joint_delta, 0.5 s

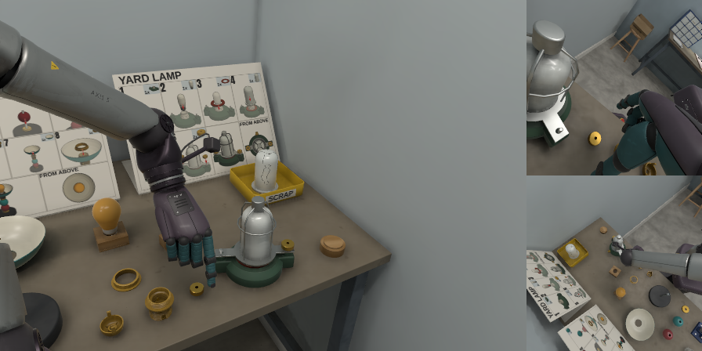R joints -62 44 -53 106 5 69 124, 414 54 77, 0 -1 -100, -43 -90 1, 72, tips 15 -12 123, 16 106 124, 6 43 77, -10 40 66, -21 39 59. Torso joints 587. Camera 6 -278 558, 77 39 -50, 48 -87 6

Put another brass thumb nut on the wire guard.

R504505504502504492499492t500504501i500491502m500501497r500500500l500500500
